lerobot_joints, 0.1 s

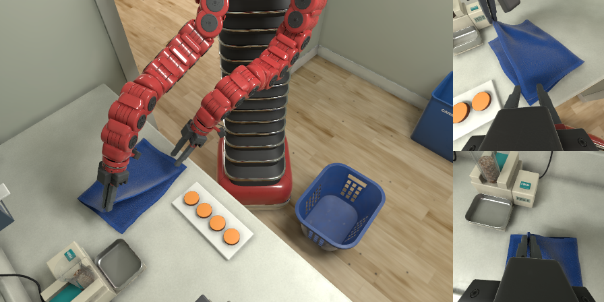R joints -13 13 27 12 29 -23 17, 694 -475 999, 45 -33 -83, -60 -80 0, 5. L joints -36 8 -4 22 12 -25 -31, 515 -292 979, 26 -61 -75, -93 -37 -2, 33. Torso joints 865. Camera 1108 -83 1846, -58 -4 -81, -1 100 -5
{"right_j1.pos": -12.5, "right_j2.pos": 13.3, "right_j3.pos": 27.0, "right_j4.pos": 12.1, "right_j5.pos": 29.4, "right_j6.pos": -22.5, "right_j7.pos": 17.3, "right_grip.pos": 6, "left_j1.pos": -36.0, "left_j2.pos": 8.5, "left_j3.pos": -4.3, "left_j4.pos": 21.8, "left_j5.pos": 11.9, "left_j6.pos": -25.3, "left_j7.pos": -30.7, "left_grip.pos": 42, "t1.pos": 864.8}

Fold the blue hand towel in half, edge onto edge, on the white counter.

{"right_j1.pos": -12.5, "right_j2.pos": 13.1, "right_j3.pos": 27.1, "right_j4.pos": 12.2, "right_j5.pos": 29.7, "right_j6.pos": -22.6, "right_j7.pos": 17.7, "right_grip.pos": 0, "left_j1.pos": -40.8, "left_j2.pos": 7.8, "left_j3.pos": -5.0, "left_j4.pos": 22.0, "left_j5.pos": -0.6, "left_j6.pos": -23.3, "left_j7.pos": -16.4, "left_grip.pos": 42, "t1.pos": 864.8}
